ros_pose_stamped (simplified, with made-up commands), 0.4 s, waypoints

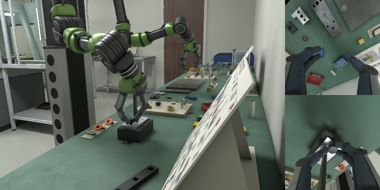R 578 -332 72, -12 1 -99, -57 -82 6, 15, tips 0 -18 144, 12 15 146, -12 14 146. L 501 348 165, 0 0 -100, 50 87 0, 60, tips 0 39 146, 12 -38 146, -12 -38 146. Base. Camera 1011 -900 313, -55 81 -23, 83 56 -3
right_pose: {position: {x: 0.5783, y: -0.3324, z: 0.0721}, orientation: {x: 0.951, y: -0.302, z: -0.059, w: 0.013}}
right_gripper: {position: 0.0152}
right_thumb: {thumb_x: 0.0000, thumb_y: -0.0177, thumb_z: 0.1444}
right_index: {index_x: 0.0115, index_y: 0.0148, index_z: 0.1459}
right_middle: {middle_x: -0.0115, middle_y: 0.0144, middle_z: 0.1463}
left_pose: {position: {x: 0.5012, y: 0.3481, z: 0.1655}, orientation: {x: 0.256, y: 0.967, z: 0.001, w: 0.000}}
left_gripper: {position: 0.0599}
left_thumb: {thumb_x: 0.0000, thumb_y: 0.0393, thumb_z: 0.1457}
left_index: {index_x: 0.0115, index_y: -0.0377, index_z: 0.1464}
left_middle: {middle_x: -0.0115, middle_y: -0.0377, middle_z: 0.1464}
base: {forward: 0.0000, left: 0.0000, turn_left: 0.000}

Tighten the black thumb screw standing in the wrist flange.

right_pose: {position: {x: 0.5779, y: -0.3336, z: 0.0722}, orientation: {x: 0.706, y: -0.706, z: -0.056, w: -0.017}}
right_gripper: {position: 0.0002}
right_thumb: {thumb_x: 0.0000, thumb_y: -0.0055, thumb_z: 0.1394}
right_index: {index_x: 0.0115, index_y: 0.0055, index_z: 0.1428}
right_middle: {middle_x: -0.0115, middle_y: 0.0048, middle_z: 0.1426}
left_pose: {position: {x: 0.5013, y: 0.3483, z: 0.1654}, orientation: {x: 0.256, y: 0.967, z: 0.001, w: 0.000}}
left_gripper: {position: 0.0598}
left_thumb: {thumb_x: 0.0000, thumb_y: 0.0387, thumb_z: 0.1453}
left_index: {index_x: 0.0115, index_y: -0.0380, index_z: 0.1464}
left_middle: {middle_x: -0.0115, middle_y: -0.0380, middle_z: 0.1464}
